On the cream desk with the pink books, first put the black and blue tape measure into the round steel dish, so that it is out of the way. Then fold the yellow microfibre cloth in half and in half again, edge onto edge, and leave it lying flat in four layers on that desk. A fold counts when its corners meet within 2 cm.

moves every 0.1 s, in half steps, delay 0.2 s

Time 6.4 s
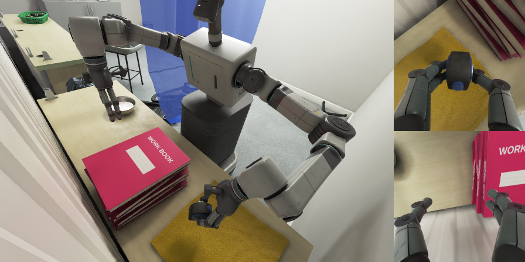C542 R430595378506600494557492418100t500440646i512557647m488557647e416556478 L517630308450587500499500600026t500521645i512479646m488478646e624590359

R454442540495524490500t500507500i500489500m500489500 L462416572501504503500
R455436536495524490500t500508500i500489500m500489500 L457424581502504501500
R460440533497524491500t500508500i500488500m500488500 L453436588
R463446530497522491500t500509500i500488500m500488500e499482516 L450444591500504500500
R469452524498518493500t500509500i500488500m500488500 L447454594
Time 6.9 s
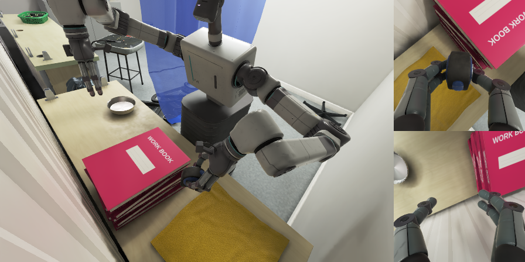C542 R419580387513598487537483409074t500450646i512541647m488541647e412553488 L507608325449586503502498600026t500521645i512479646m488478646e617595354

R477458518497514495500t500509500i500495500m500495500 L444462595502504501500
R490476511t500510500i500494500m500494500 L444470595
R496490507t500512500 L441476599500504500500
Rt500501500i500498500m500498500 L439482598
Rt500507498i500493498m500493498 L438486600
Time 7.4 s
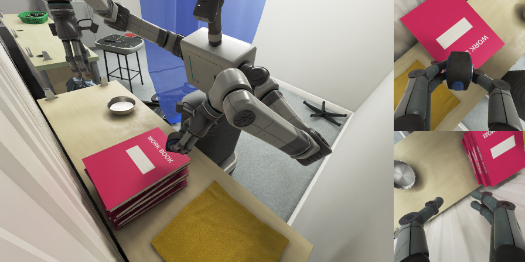C542 R413571391516597484525480405047t500464646i512528647m488528647e412550491 L493599348449586504504498600026t500521645i512479646m488478646e599600348

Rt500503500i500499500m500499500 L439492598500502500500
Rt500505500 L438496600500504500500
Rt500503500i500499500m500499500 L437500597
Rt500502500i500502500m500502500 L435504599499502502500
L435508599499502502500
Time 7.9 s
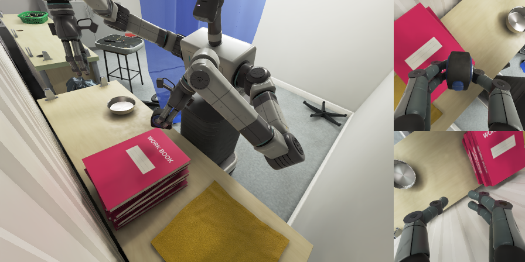C542 R413571391516597484525480405037t500471646i512525647m488525647e412550491 L477598373450586505507498600026t500521645i512479646m488478646e575602345

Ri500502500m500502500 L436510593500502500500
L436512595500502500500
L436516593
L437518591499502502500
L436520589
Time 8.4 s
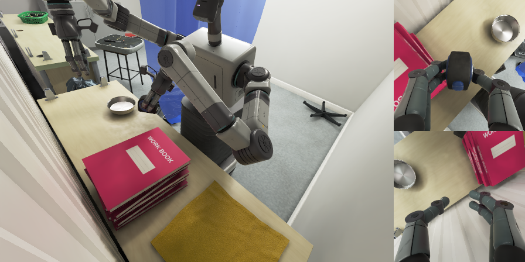C542 R413571391516597484525480405036t500473645i512526646m488526646e412550491 L459602397450586505508498600026t500521645i512479646m488478646e550601349

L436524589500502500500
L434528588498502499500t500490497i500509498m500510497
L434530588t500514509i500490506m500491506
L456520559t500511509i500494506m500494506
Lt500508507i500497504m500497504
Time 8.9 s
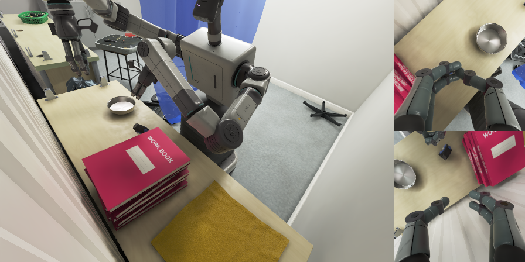C542 R413571392516597484525480405036t500473645i512526646m488526646e412550491 L442608420451587505510499600000t500501637i512495641m488495641e528600359

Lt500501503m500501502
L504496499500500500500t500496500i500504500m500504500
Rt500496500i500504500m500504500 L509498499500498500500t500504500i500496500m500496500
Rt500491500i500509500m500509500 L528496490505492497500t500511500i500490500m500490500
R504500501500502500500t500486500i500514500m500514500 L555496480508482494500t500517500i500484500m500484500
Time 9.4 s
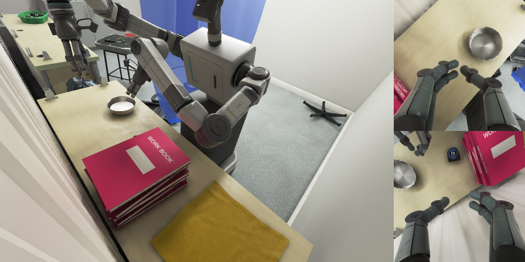C542 R413571391516597484525480405037t500473645i512526646m488526646e412550491 L438610425451587505510500600000t500509645i512492646m488492647e525600361

R510508501501506498500t500483500i500517500m500517500 L582494467513474492500t500514500i500486500m500486500
R516518501501512498500t500482500i500519500m500519500 L597496460514468490500
R520524502499516497500t500482500i500519500m500519500 L603498453516466490500e582496455
R522528503499518496500t500487500 L602502451514464490500e590492455
R526532504500520494500 L599504448514464490500e600482457
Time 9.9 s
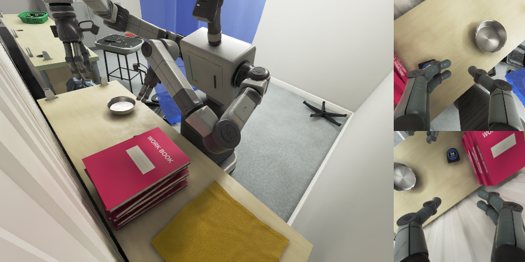C542 R414574392516597483520480404080t500451646i512548647m488548647e411552493 L455610418455589504490490599035t500527646i512475646m488475647e539602353

R526536504502522494500 L595506446514464488500e606482463
R528538503502524494500 L596510443514464488500
R528536503500524494500 L595512440514464490500
R528536505500524494500 L591516439512464489500
R526540504500524494500 L590516436510464489500
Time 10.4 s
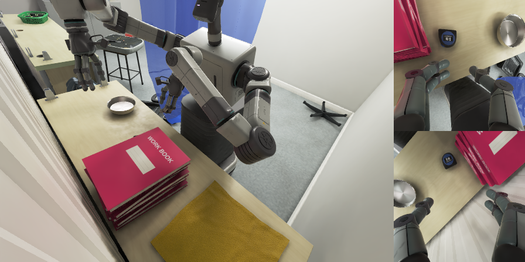C542 R421584392517597481500480402100t500441646i512558647m488558647e408555497 L480613404461592502458480589036t500527646i512474646m488474647e567599345

R526538504500524494500 L588518434510464489500
R526536504500522494500e495508509 L587518433509464490500
R528536505501522492500 L585520431509462490500
R528538505501524492500 L585522431509462490500
R526540504501524492500 L584524428509462490500
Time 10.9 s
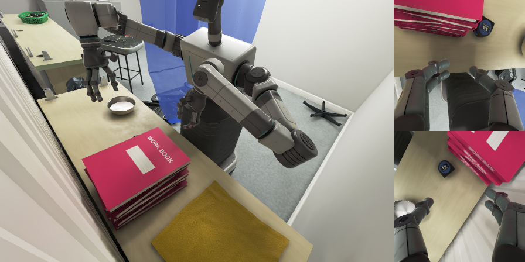C542 R427594392518596477478481404100t500441646i512558647m488558647e406558500 L503618387469595500431477568036t500527646i512474646m488474647e602596348

R526538504500524494500 L583522426507462492500
R525538506501524492500 L581522425507462492500
R525536506501522492500 L579522425507464492500
R524538504501522492500 L577522424505464491500
R526540504501522492500e498508499 L578522422505462491500
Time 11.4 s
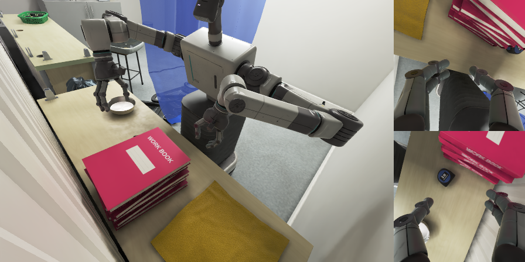C542 R434604393519595474459484410100t500441646i512558647m488558647e405561502 L522624370475597498412479542036t500527646i512474646m488474647e629581362

R526540504501524492500 L577522424504460493500
R526534504501524492500 L574520425504462493500
R525536506501522492500 L573516425502462492500
R525538506501522492500 L573516423502462492500e510484520
R523540505501524492500 L573516423502462492500e506492513
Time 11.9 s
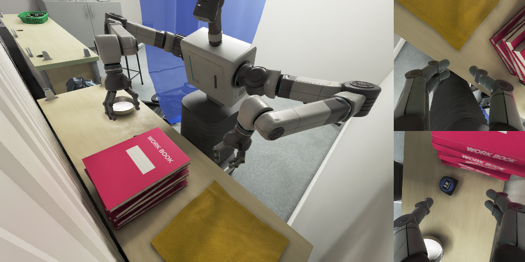C542 R440614393520594471441488420100t500441646i512558647m488558647e404563504 L542630350483598496402483510036t500527646i512474646m488474647e642564379

R526536504501522492500 L570512426502462494500
R528538505501522490500 L571512424500460494500
R526536504501522490500 L568508425500460494500
R522532505501520492500 L567506429500462494500
R520528504500516494500 L567502429498462493500
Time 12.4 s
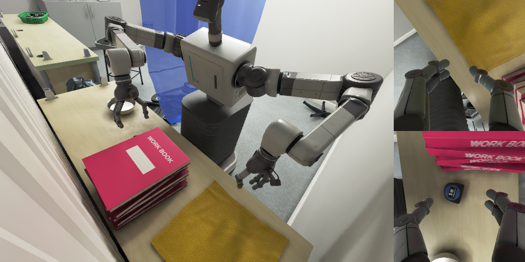C542 R448625393521592468424495436100t500441646i512558647m488558647e403568504 L562635327491599494405490472036t500527646i512474646m488474647e644559384

R516522503500514494500 L566498431498462493500e494510486
R513518504501512496500 L566496431498462493500
R509510505501506498500 L563492434497462495500
R503502503 L562490438496462494500
L550488449496470494500
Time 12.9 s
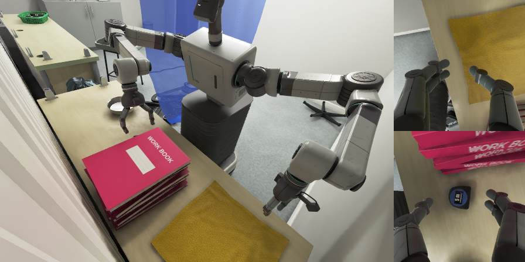C542 R452632394521592466416500446100t500441646i512558647m488558647e403570503 L580636308499600492419494441036t500527646i512474646m488474647e643559382

L534490465497480497500
L521494481499488497500
L508496496
hold
hold
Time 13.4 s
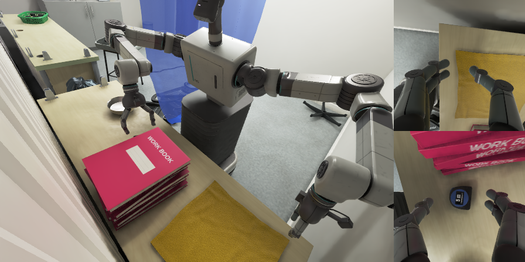C542 R452632394521592466416500446100t500441646i512558647m488558647e403570503 L590635298503600491432495426036t500527646i512474646m488474647e642560380

hold
hold
R501496504 L499496504
hold
hold
R499496504 L499496502
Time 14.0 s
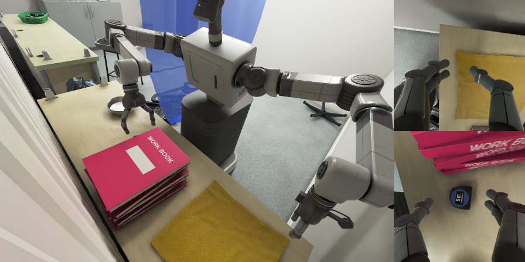C542 R452632394521592466416500446100t500441646i512558647m488558647e403570503 L589635298504599490433495426036t500527646i512474646m488474647e642560380

hold
Rt500502500
R502508501499506497500t500503500i500499500m500499500e501498496
R503526499495512496500t500508501i500495501m500495501
R503544499493516496500t500502500i500498500m500498500
R502560501493518496500t500504500i500496500m500496500
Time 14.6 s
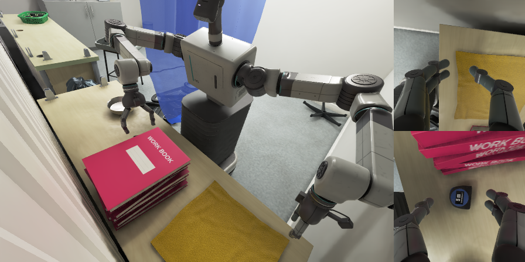C542 R452633394521591465414500449097t500443646i512557647m488557647e402570504 L589634298504599490433495426036t500527646i512474646m488474647e642560379

R500562500494514498500t500511500i500491500m500491500
R499556502496506499500t500499500i500499500m500499500
R501546503t500506500i500494500m500494500e501522492
R499538502t500493499i500504499m500504499e501516492
R499524502
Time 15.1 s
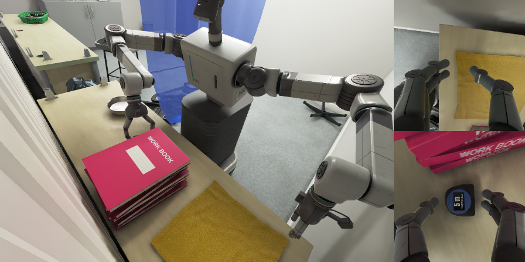C542 R452648393520589459409500458083t500450646i512551647m488551647e402579504 L589635298504599490433495426036t500527646i512474646m488474647e642560379

Rm500505500
R501500503i500502500
Rt500502500i500499500m500499500
Rt500508500i500494500m500495500
Rt500507500
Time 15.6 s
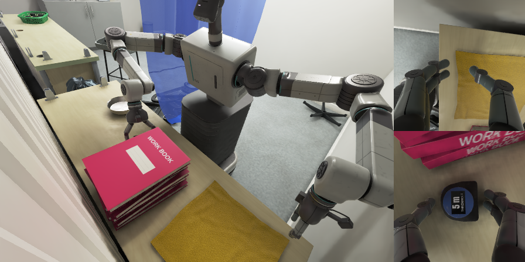C542 R452653393520589459409500458091t500446645i512553646m488554647e402580504 L589634298504599490433495426036t500527646i512474646m488474647e642560379

Rt500504500i500494500m500495500
Ri500494500m500495500
Ri500494500m500495500
Rt500501500i500494500m500495500
Rt500503500i500495500m500495500
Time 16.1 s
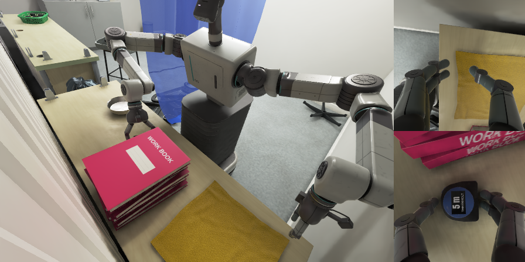C542 R452653393520589459409500458077t500452645i512544646m488546647e402580504 L589635298504599490433495426036t500527646i512474646m488474647e642560379

Rt500504500i500495500m500495500
Rt500504500i500495500m500495500
Rt500504500i500500501m500495500
Rt500505500i500501500m500495500
Rt500505500m500495500
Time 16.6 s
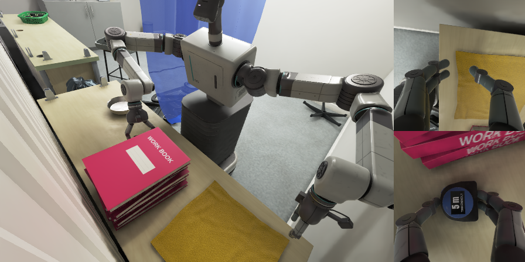C542 R452653393520589459409500458067t500456645i512539646m488540647e402580504 L589635298504599490433495426036t500527646i512474646m488474647e642560379

Rt500506500i500495500
Rt500517497i500486498m500486498
Rt500528494i500478496m500478496
Rt500530492i500477495m500476494
Rt500531492i500476495m500474494
Rt500531492i500476495
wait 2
R499478502
R499456504
R493436510499496502500
R483432522501490503500
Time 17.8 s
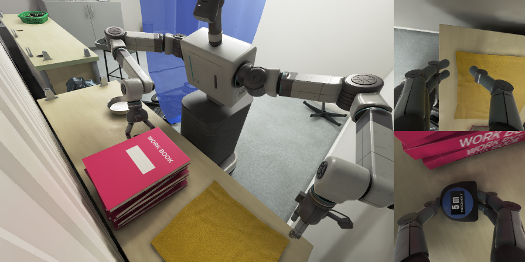C542 R452650393520589459409500458061t500460645i512537646m488537646e402579504 L589635298504599490433495426036t500527646i512474646m488474647e642560379

R466444541503480503500e497468541
R452460558505470504500
R445468566506464506500
R448472565506462506500
R450470564505462504500
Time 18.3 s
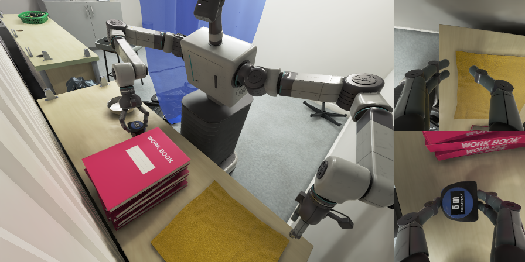C542 R443638404524591466419499441061t500460645i512537646m488537646e401573516 L589634298504599490433495426036t500527646i512474646m488474647e642560379

R453468562506464502500
R452468564506464502500
R455470563504462501500e503494537
R457474562502462501500e504494533
R459476562503462499500
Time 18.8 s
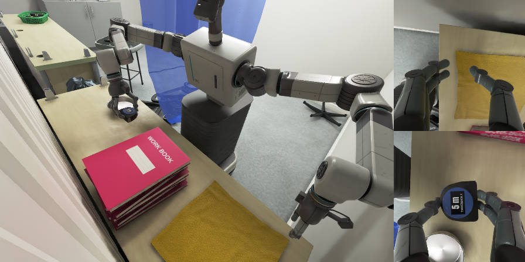C542 R431631420531593478443500418061t500460645i512537646m488537646e401572529 L589635298504599490433495426036t500527646i512474646m488474647e642560379

R460478561503462499500
R459482562503464499500
R461486563503464497500
R463490564501464496500
R462496566499462496500
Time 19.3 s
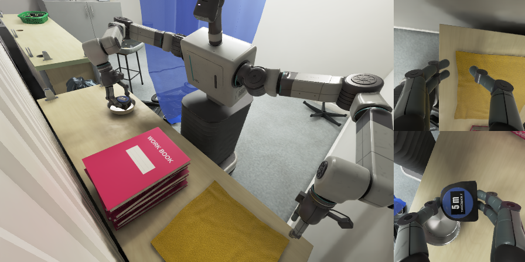C542 R421627435537592491472502404061t500460645i512537646m488537646e402573538 L589635298504599490433495426036t500527646i512474646m488474647e642560379

R462502567500462494500e505508525
R463510568500464494500e505506523
R464514566498466493500e507508525
R471514558498472493500
R480512544497480495500
